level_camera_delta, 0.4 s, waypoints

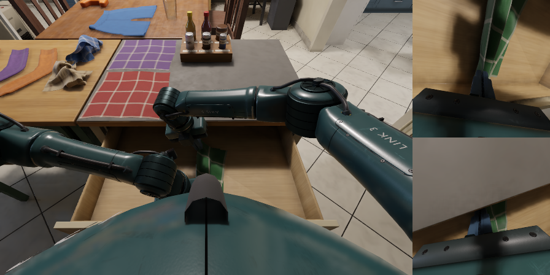R -27 501 358, 30 95 9, 95 -30 -3, 2. L -25 502 171, 30 95 9, 95 -30 -3, 2. Base. Head 0 52. Camera 1176, 0 79 62, 100 0 0

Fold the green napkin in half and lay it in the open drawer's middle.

R480515500501501491501 L480515500500501491501 B500500500 E500500
